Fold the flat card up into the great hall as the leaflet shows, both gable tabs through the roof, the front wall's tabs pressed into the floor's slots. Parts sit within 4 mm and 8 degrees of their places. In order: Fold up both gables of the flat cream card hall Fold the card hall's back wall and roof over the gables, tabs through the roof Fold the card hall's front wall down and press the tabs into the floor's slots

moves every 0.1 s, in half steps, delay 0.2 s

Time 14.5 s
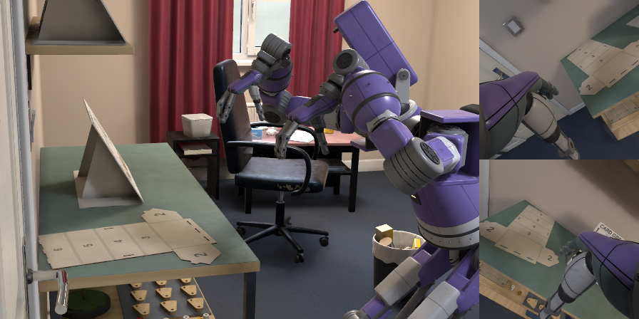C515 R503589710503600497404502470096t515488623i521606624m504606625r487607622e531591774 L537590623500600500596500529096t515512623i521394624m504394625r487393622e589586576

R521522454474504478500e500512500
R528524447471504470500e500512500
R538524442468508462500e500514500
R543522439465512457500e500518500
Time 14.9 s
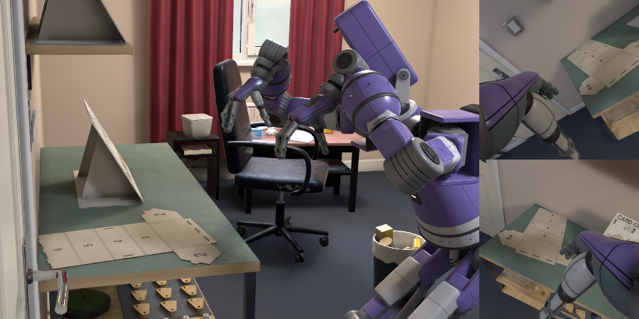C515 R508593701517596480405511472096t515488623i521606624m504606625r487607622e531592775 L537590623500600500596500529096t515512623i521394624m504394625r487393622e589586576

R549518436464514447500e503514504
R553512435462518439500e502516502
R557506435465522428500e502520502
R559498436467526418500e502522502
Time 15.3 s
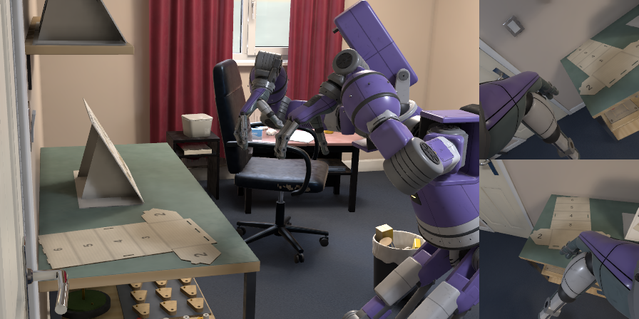C515 R519596686546576454411538474096t515488623i521606624m504606625r487607622e531595774 L537590623500600500596500529096t515512623i521394624m504394625r487393622e589586576

R556488441470530409500e505522505
R550482446474534399500e505526503
R539476450481534390500e505526503
R525472454488534380500e504526501
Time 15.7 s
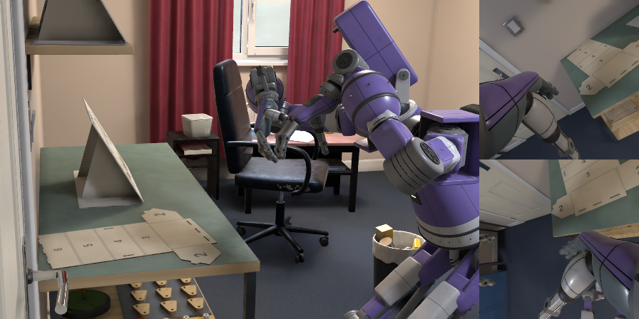C515 R532593671566525429444580476096t515488623i521606624m504606625r487607622e532599774 L537590623500600500596500529096t515512623i521394624m504394625r487393622e589586576

R510472460495536371500e507526503
R495476464502534364500e509528507
R477482467507532357500e506524501
R459488468508530351500e506522501
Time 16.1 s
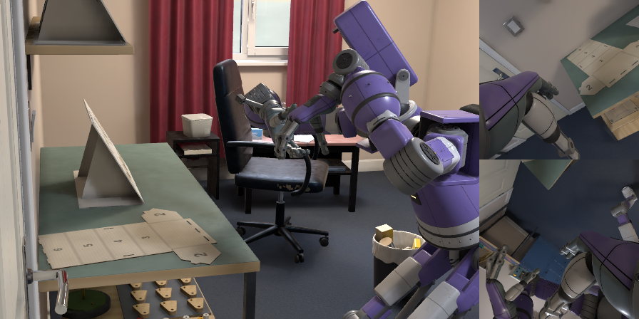C515 R536585661539467414524594475096t515488623i521606624m504606625r487607622e533604775 L537590623500600500596500529096t515512623i521394624m504394625r487393622e589586576

R441492469509530345500e504520497
R424492467505530349500e499512492
R410488465501532360500e489496483
R406486466498534379500e485486480
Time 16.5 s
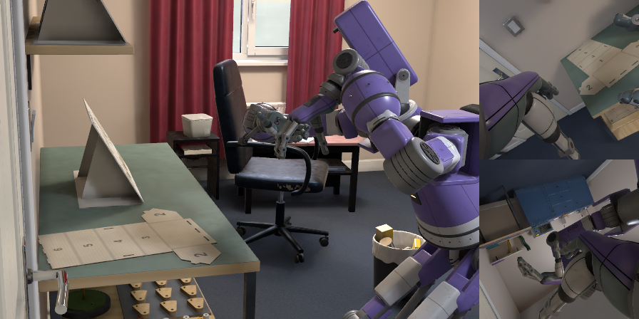C515 R526582655482462409587536467096t515488623i521606624m504606625r487607622e534609775 L537590623500600500596500529096t515512623i521394624m504394625r487393622e589586576

R409494471500536395500
R414506477503536402500
R422520482504536408500
R436534490507538416500e484472474
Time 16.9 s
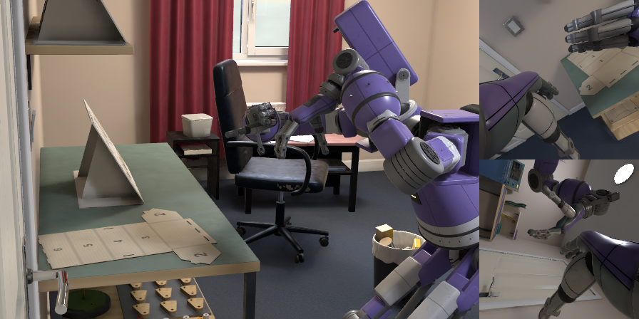C515 R502582647438509422564448444096t515488623i521606624m504606625r487607622e531606770 L537590623500600500596500529096t515512623i521394624m504394625r487393622e589586576

R447548496512540417500
R462556502514538421500
R473558510517536429500e488462477
R487558518520536432500e491458479
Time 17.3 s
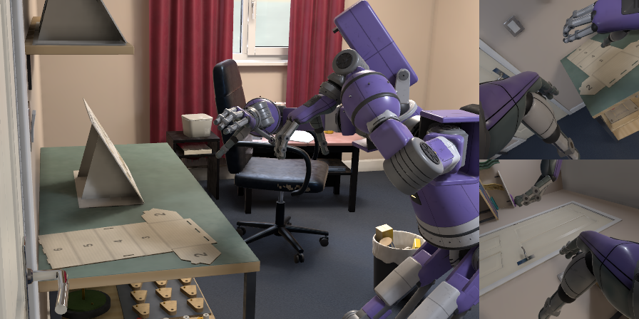C515 R489593646440554442505429429096t515488623i521606624m504606625r487607622e527599764 L537590623500600500596500529096t515512623i521394624m504394625r487393622e589586576

R498558525521538438500e493460481
R506554527520536446500e493470481
R511548531521534452500e496468484
R517540532522530458500e498468484
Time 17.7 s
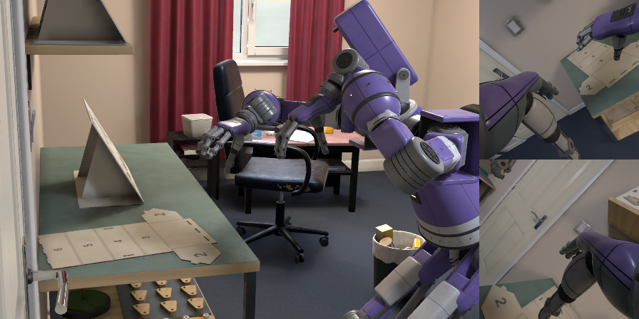C515 R487607651462586466454450427096t515488623i521606624m504606625r487607622e525592760 L537590623500600500596500529096t515512623i521394624m504394625r487393622e589586576

R519532531521528464500e498470486
R521532531519526469500
R519522530518522475500
R516512526515518481500
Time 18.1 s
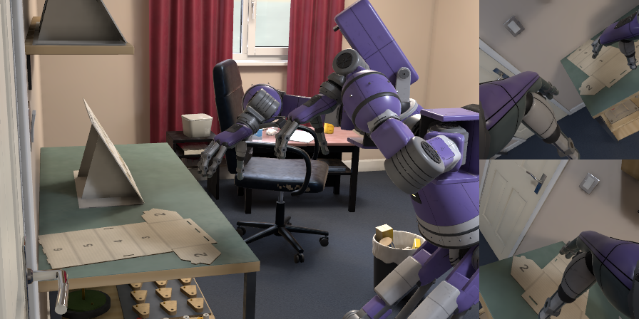C515 R492617659485598486427479435096t515488623i521606624m504606625r487607622e524585757 L537591623500600500596500529096t515512623i521394624m504394625r487393622e590585576

R515512522514514484500e499482492
R512508514510510488500
R507504509507506493500
R503500506
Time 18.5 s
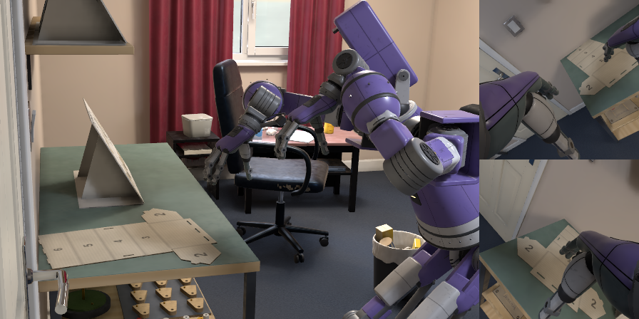C515 R496620664497600497418495443096t515488623i521606624m504606625r487607622e524582755 L537590623500600500596500529096t515512623i521394624m504394625r487393622e589586576

hold
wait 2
B501499499
B506495497
R500502500 B513489495
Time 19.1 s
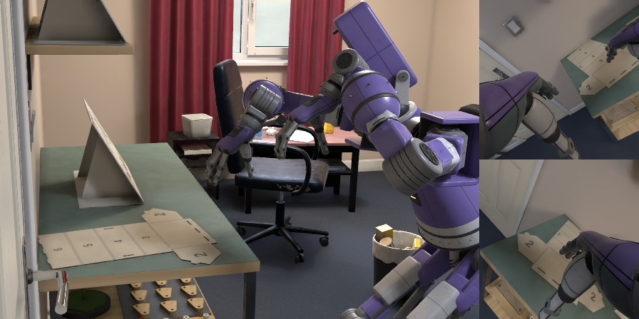C515 R497620666500600500416500445096t515488623i521606624m504606625r487607622e524581754 L537590623500600500596500529096t515512623i521394624m504394625r487393622e589586576

B520482492
B526476488
B531471485
B535468484
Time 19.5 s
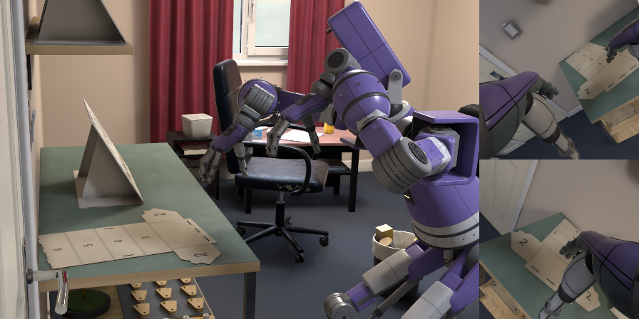C515 R491620670500600500415500447096t515488623i521606624m504606625r487607622e519582759 L530590627500600500596500528096t515512623i521394624m504394625r487393622e581586579

B538466483
B539465483
B538464483
B536466483
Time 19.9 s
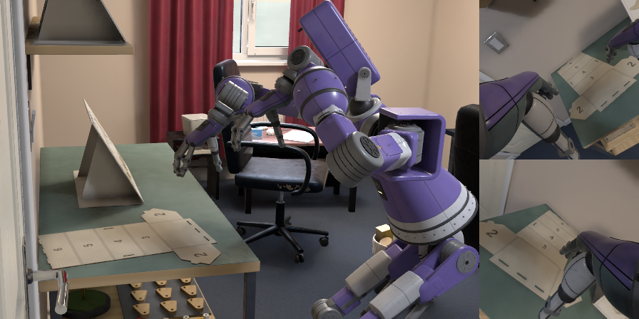C515 R472620686500600500413500451096t515488623i521606624m504606625r487607622e504582773 L509590640500600500597500523096t515512623i521394624m504394625r487393622e558586591

B534468484
B530473486
B525478489
B519484492
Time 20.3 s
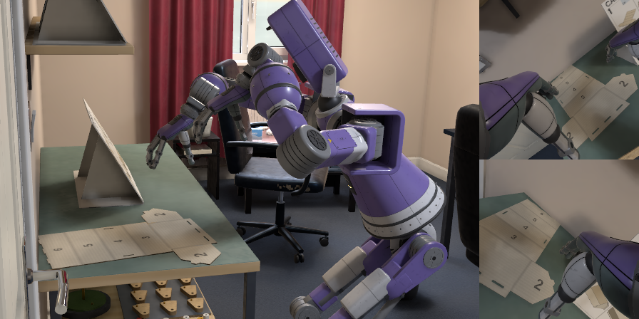C515 R454620702500600500411500455096t515488623i521606624m504606625r487607622e489582789 L489590655500600500598500519096t515512623i521394624m504394625r487393622e533586604

B512489495
hold
hold
hold
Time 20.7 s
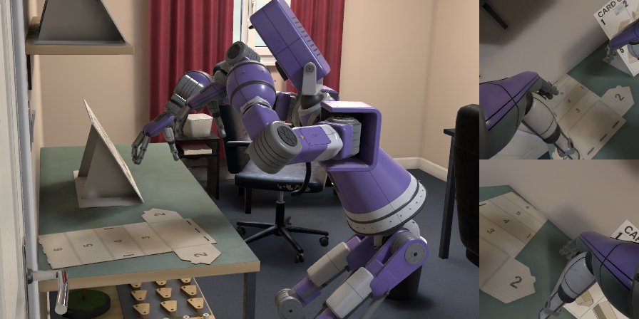C515 R441620714500600500409500458096t515488623i521606624m504606625r487607622e480582798 L474590666500600500599500516096t515512623i521394624m504394625r487393622e520586612

hold
hold
hold
Li499500500m500505500r500501500
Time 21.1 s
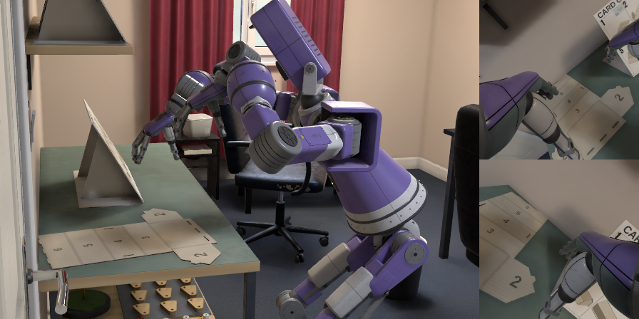C515 R441620713500600500409500458096t515488623i521606624m504606625r487607622e480582798 L475590665500600500599500516096t515512623i521394624m504394625r487393622e520586612

Li497500500m500529496r500518501
Li496500500m501553477r500547490
Li496500500m502551460r502561461
Li497500500m502528457r503541450
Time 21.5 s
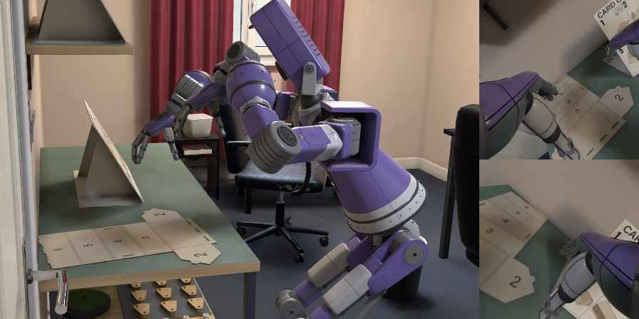C515 R441620714500600500409500458096t515488623i521606624m504606625r487607622e480582798 L475590666500600500599500516096t515512623i520394624m504405625r487399622e520586612

Lm501509473r502515459
Lm500501490
Lm500501497
hold
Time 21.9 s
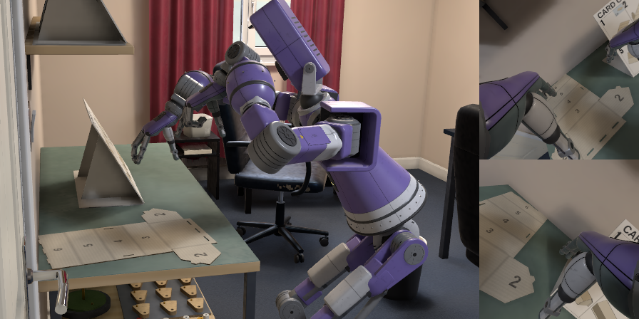C515 R441620714500600500409500458096t515488623i521606624m504606625r487607622e480582798 L475590666500600500599500516072t515512623i515395624m506456577r490459572e520586612

Ri499500500m500495500r500499500
Ri497500500m500471496r500482501
Ri496500500m501447477r501452490
Ri496500500m502449460r502439461
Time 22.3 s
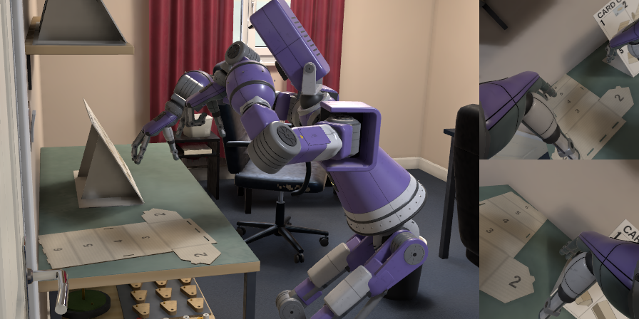C515 R441620714500600500409500458096t515488623i520606624m504602625r488605622e480582798 L475590666500600500599500516071t515512623i515396624m506457574r490460566e520586612

Ri497500500m502472457r502459450
Rm501491473r502485464
Rm500499490r501498482
Rm500499497r500500492
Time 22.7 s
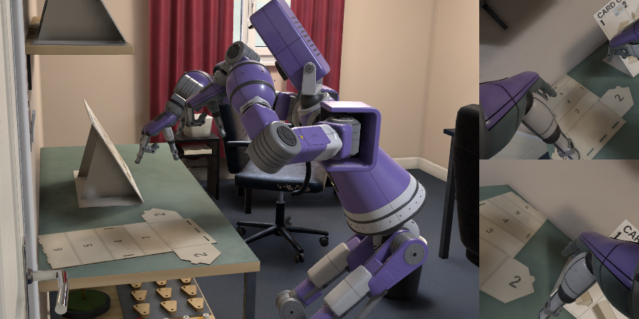C515 R441620714500600500409500458072t515488623i516605624m506545580r490541578e480582798 L475590666500600500599500516071t515512623i515396624m506457574r490460566e520586612

R500504500t500502501i500498501 L499502496t500498501i500502501
R496538501t500507501i500493501 L496524472500496500500t500493501i500508501e535504474
R494578501t500512501i500488501 L491552443500492500500t500488501i500512501e571510451
R490598500t500513501i500487497 L489564425500490500500t500487501i500512496e581520449
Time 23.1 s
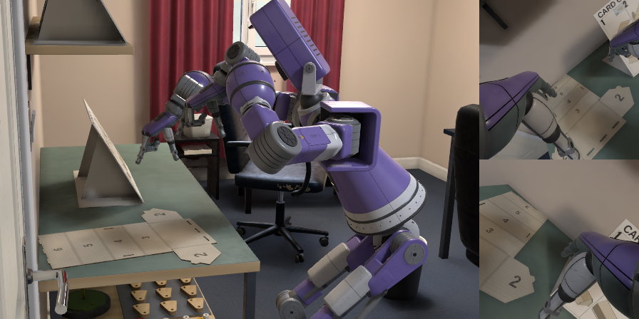C515 R441621714500600500409499458070t515489623i515603625m506543574r490541566e480582798 L475591665500600500599500516069t515511623i515398625m506457574r490460566e520586612

R488600498500502500500i500489491 L488562423500490500500i500511490e571532461
R486598500i500488484 L492560424500490500500i500512483e570532467
R488592500t500501497i501489486 L497562426500488500500t500499497i501511487e572526471
R494562501t500506493i501490492 L505562426500488500500t500494493i501509493e577518474
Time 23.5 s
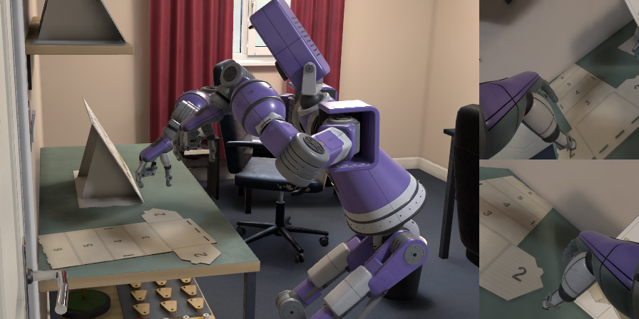C515 R439642714500600500409500458046t515503625i515584619m506543574r490541566e480591798 L472604649500600500597500523045t515497625i515416618m506457574r490460566e535591603

Rt500511485i500497498 L511562429500490502500t500489485i500503499
Rt500511484i500497499 L520564432500490502500t500489484i500503499
Rt500509489 L526564433498488500500t500491489i500502500
R500500500t499499502i500497500 L531564437498488500500t499501501i500503499
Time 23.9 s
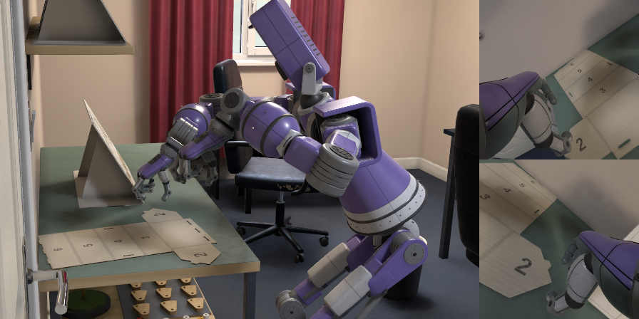C515 R437652714500600500409500458030t516513614i516574608m506543574r490541566e480597797 L474618634500600501595500531030t516487614i516426608m506457574r490460566e551595597

Rt500505500i501492498m500500498r500500498 L534566442500488500500t500495500i501508498m500500498r500500498
Rt501502498i500501500m500501500r500499500 L531574451500490500500t501498498i500499500m500499500r500500499
Rt501500496i500503501m500500501 L522582460500492500500t501499497i500497501m500500501r500500501
Rt500500498m500500501r500500501 L511588476t501500498m500500501r500500501
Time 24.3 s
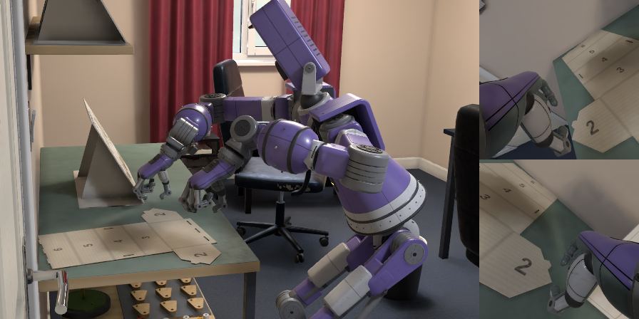C515 R437652714500600500409500458022t515519609i517568606m506543573r490541565e480597797 L480632620500600500592500539022t515481609i517432606m506457573r490460565e568593595

Rt500502499i500498500 L502590488t500496499i500504499m500500499
Rt501509498i501491497m500500497r500501498 L499562494t500490498i501510497m500500497r500500497
Rt501501500i500500499m500500499r501500500 L500520498t500499500i499500500m500500501r500501500
Rt500499501i499504501m500500501r500500501 Li499495501m500500501r500500501
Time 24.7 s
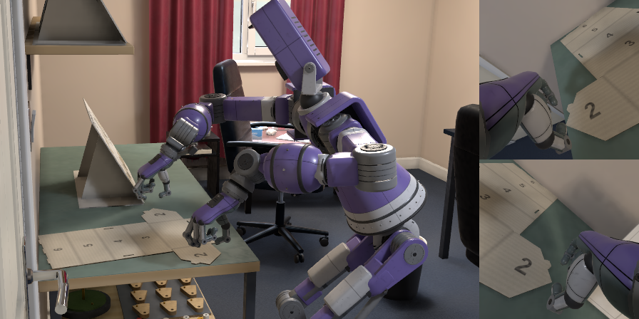C515 R437652714500600500409500458023t516520606i517571608m506544574r490540566e480597797 L483649616500600500591500541022t516480606i517429607m506456574r490460566e574592596

Rr500500501
Rt500499500 L500500500
hold
R500510500 L500510500
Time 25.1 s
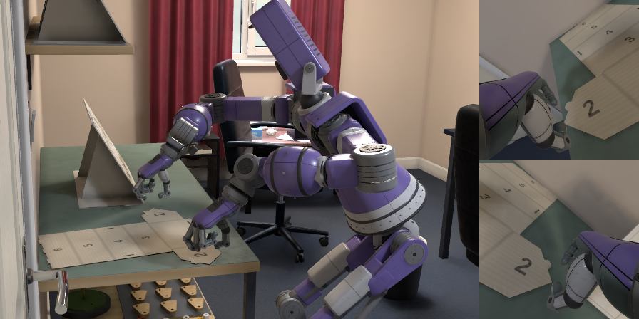C515 R437652714500600500409500458021t516522607i517572608m506544574r490540566e480597797 L483652616500600500591500541021t516478606i517428607m506456574r490460566e574593596

R500528498 L500528500
R500540498 L502538500
R500536500 L502536500
R502524502 L500524500
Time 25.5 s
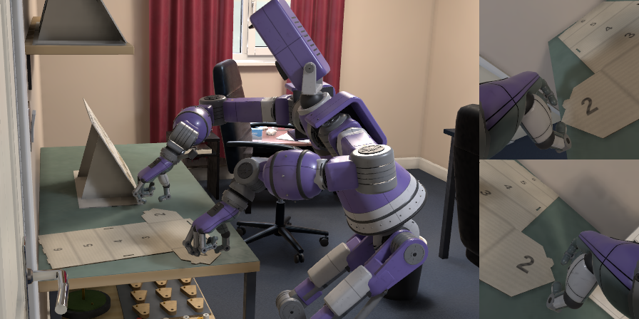C515 R437656713500600500409500458021t517522606i517572608m506544574r490540566e480599797 L483656616500600500591500541021t516478606i517428607m506456574r490460566e573593596

R500514500 L500514500
R500510500 L500508500
L500506500
hold
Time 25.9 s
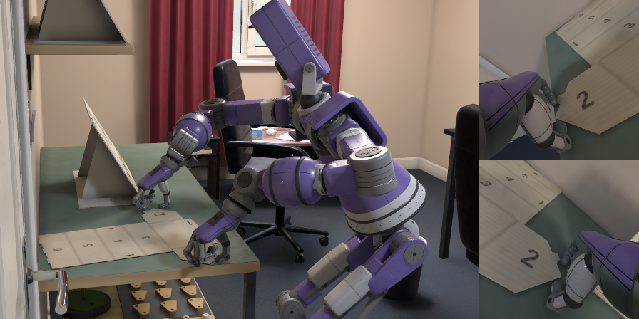C515 R437661713500600500409500458021t517522606i517571607m506544574r490540566e480602797 L483661615500600500591500541021t516478606i517428607m506456574r490460566e573594596

hold
Rt500502500i500499501 Lt500498500i500501501
Rt500505500i500496501 Lt501495500i501504501
hold
Ri500495500 Li500505500
Rt501502500i501495500 Lt500498500i500505500
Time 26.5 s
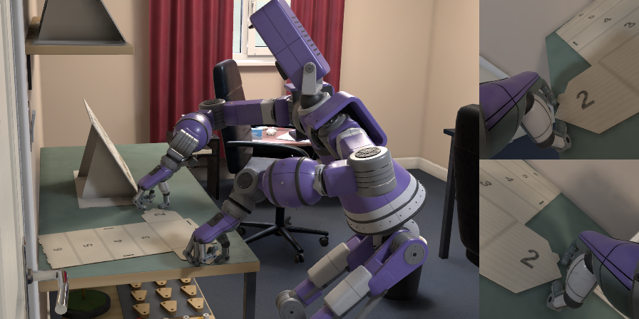C515 R437661713500600500409499459019t517524606i517570607m506544574r490540566e480603797 L483661615500600500591500541018t517476606i517429607m506456574r490460566e573595596

hold
Rt501502500i501496500 Lt500498500i500504501
R500502500t500503501i500496501 L500504500t501497500i500499500
Ri500496501
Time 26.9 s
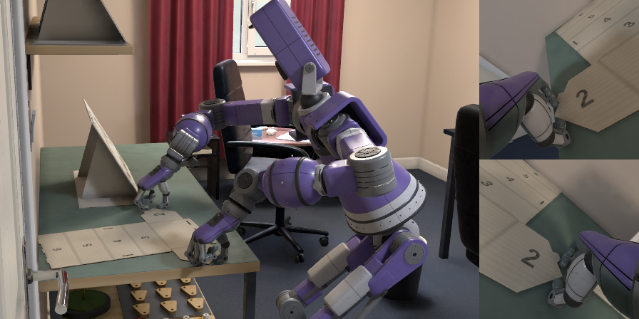C515 R438661714500600500409500458012t517527606i518565607m506544574r490540566e480603797 L483661615500600500591500541012t517473606i518435607m506457574r490460566e573595596

Rt500500499i500499500 Lt500500499i500502500r500500499
Rt501502498i501498498m500500497r500500497 Lt500498499i500505499m500500497r500500497
hold
Rt501504499i500496499m500500497r500500497 Lt501497499m500500497r500500497
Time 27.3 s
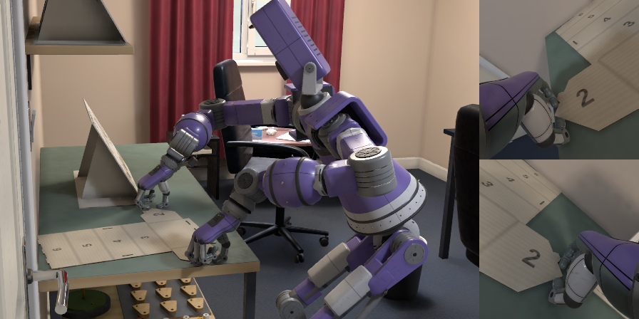C515 R437661713500600500409500458010t517528607i518562608m506544574r490540566e480602797 L483661615500600500591500541010t517471606i518435607m506456574r490460566e573595596

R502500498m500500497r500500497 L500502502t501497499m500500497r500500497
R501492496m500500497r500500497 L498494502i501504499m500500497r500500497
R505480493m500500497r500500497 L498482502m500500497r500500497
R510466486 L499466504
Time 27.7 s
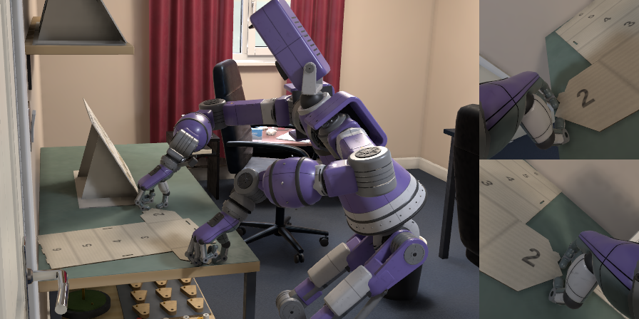C515 R437661714500600500409500458008t517530606i518562607m506544570r490540562e480603797 L483661615500600500591500541009t517471606i518436607m506456570r490460562e573595596

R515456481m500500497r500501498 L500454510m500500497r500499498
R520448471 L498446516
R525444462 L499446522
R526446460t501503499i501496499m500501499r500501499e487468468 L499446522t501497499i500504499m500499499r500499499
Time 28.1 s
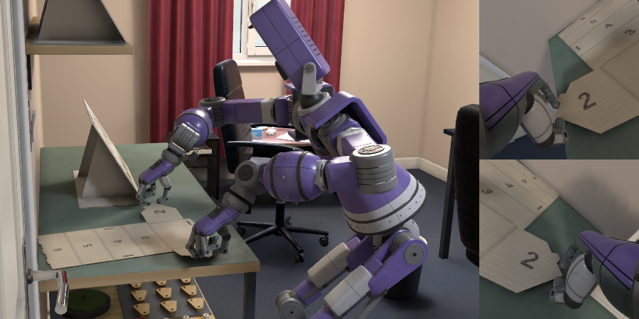C515 R439655712500600500409500459008t516530607i518562608m506544567r490541559e479600796 L483655615500600499591500542009t516470606i518436608m506456566r490459559e574593596

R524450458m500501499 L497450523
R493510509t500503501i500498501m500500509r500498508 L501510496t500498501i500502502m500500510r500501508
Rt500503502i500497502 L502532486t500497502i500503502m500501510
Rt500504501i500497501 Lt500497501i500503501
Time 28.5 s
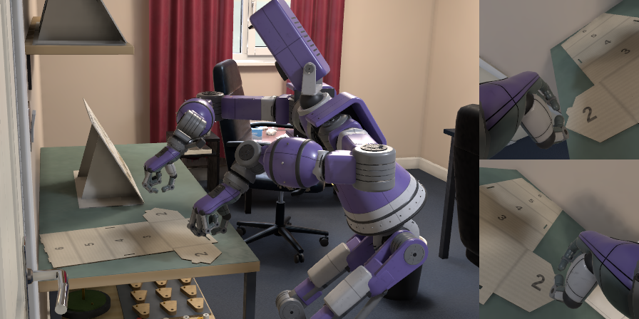C515 R444644704500600500409500458002t518534605i519557606m506544565r490542558e477594790 L483644620500600500591500541003t518467605i519441606m506456564r490458557e573592596

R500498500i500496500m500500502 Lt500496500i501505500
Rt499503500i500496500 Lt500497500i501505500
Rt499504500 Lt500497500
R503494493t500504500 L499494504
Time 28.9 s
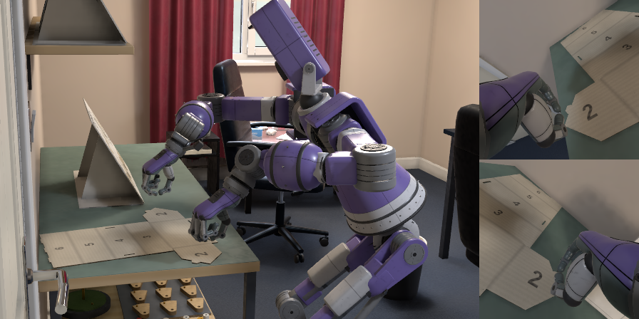C515 R442647707500600500409500458000t518537607i519554608m506544574r490540566e478596793 L483648619500600500591500541000t518464607i519444608m506457574r490459566e574592596

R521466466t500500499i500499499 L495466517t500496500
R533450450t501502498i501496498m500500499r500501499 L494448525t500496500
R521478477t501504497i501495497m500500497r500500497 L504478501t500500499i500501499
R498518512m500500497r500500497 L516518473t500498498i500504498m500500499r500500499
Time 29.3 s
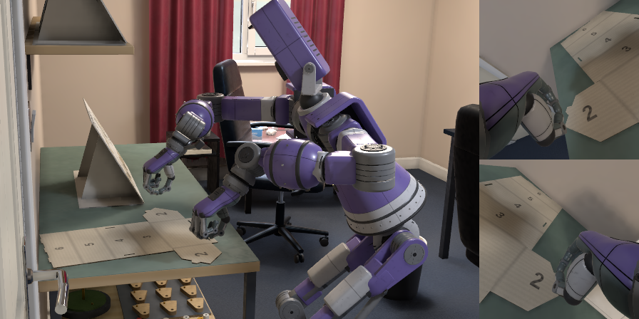C515 R444644704500600500409500458000t517540607i519552609m506543574r490540566e477595790 L483644620500600500591500541000t518461607i519448608m506457574r490459566e573593596

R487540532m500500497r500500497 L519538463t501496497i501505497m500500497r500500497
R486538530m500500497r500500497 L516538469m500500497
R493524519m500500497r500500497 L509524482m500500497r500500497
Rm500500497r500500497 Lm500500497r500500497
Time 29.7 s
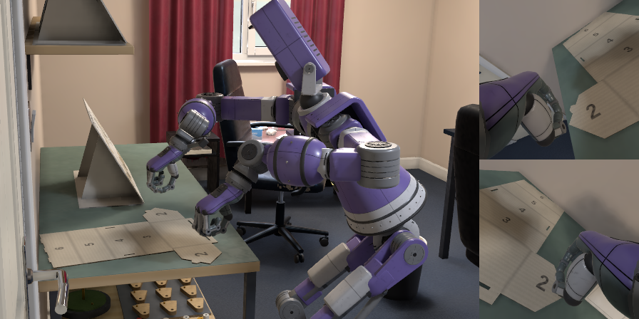C515 R445645704500600500409500458000t518540606i519551608m507543571r490540562e477596790 L485645617500600500591500541000t517460606i519449608m506457573r490459564e576590596

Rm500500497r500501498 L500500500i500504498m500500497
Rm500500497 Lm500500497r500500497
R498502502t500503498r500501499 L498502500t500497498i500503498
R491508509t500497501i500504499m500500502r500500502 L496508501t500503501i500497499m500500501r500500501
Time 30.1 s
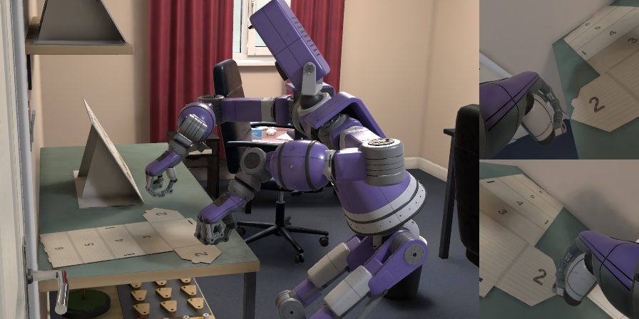C515 R444648707500600500409500458000t518540606i519551608m507544567r490541559e478598792 L486648615500600500591500541000t518460606i520449607m506457569r490459561e578589596

R487516518500502500500t499489501i498514501r500499505 L492514503t499511501i498486501m500501503r500500505
R484518525t499483501i498520501m500500507r500499506 L490516503t499517501i498480501m500502504r500501506
R484518527t500488500i498516500m500500505r500500505e507500519 L490518503t500513500i498484500m500501504r500500505
R484518527t500492501m499500505r500500503 L491518505t500509501m500499504
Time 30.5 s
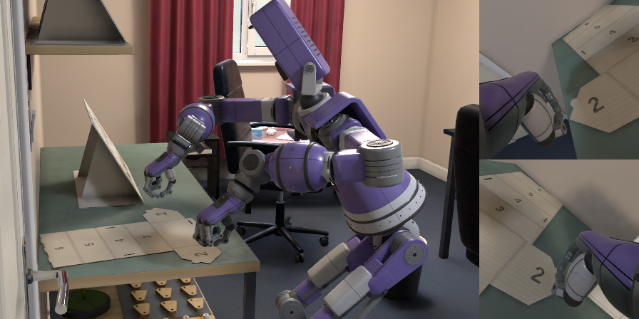C515 R443649708500600500409500459000t517538606i519553607m507544566r490541560e478599794 L486649615500600500591500541000t518462606i519447607m506457568r490459560e577590596

R485516522t500497500 L490516503500502500500t500503500r500500501
R492510513m500500502 L494510503
Rt500499499 Lt500500499
hold
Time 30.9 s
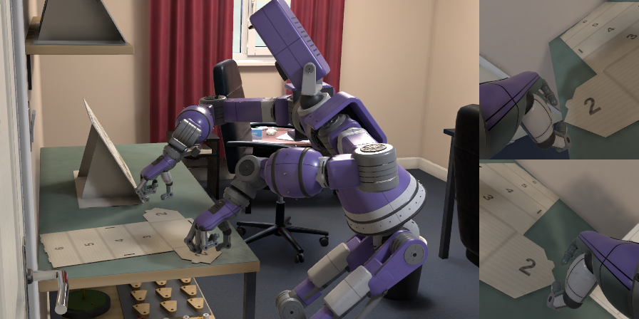C515 R439654714500600500409500459020t517522607i517572607m506543573r490540566e480599798 L483653616500600500591500541020t517478607i517428607m506457574r490460566e574593596

hold
R500504500 L500502500
R500516500 L500514500
R502526500 L500526502
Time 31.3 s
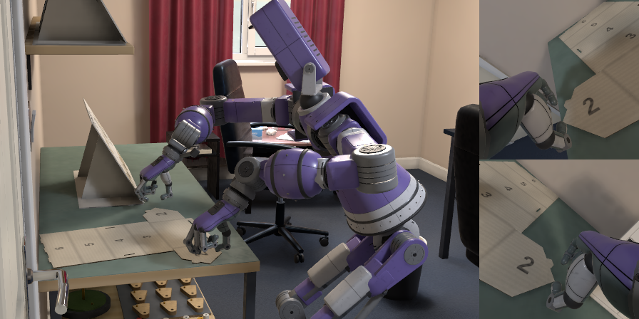C515 R439654715500600500409500459021t517522606i517572607m506543574r490540566e480600798 L483654616500600500591500541020t517478607i517428607m506457574r490460566e574593596

R502528500 L500530502
R500524500 L500526502
R500518500 L500518500
R500510500 L500510500
